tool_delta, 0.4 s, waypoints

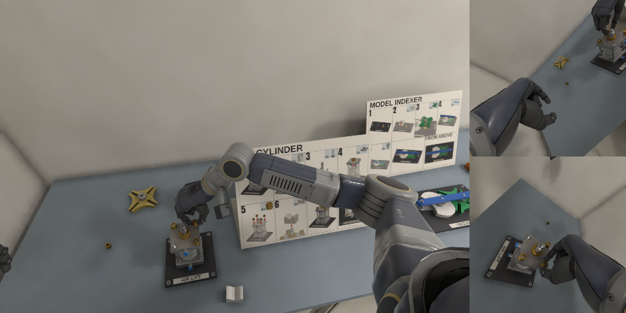R -109 544 344, 0 100 0, -100 0 1, 5, tips 15 33 124, 15 61 125, 7 44 75, -10 40 66, -21 39 59. L -428 439 161, 0 100 1, -4 1 -100, 12, tips 15 -28 124, 15 -66 125, 7 -44 74, -10 -40 66, -21 -39 60. Base. Head -18 42. Camera 672, 0 67 74, 100 0 0

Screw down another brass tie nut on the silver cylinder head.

R500500500500500500495t503528488i505473488m500500497r500500497l501500497 L500500500500500500499t500500500i500500500m500501500r500500500l501500499 B500500500 E501500
